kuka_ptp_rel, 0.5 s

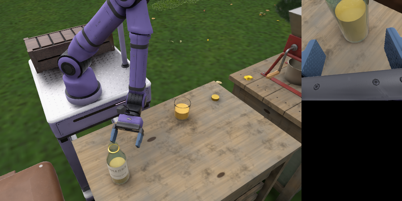R joints -46 40 -23 141 -110 52 4, 689 -34 105, 65 -64 -41, -70 -71 0, 94. Camera 1242 -205 809, -67 35 -66, 50 87 -4

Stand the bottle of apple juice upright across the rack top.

PTP_REL {A1 -0.96, A2 -4.25, A3 0.46, A4 1.00, A5 2.91, A6 -2.45, A7 -4.11}
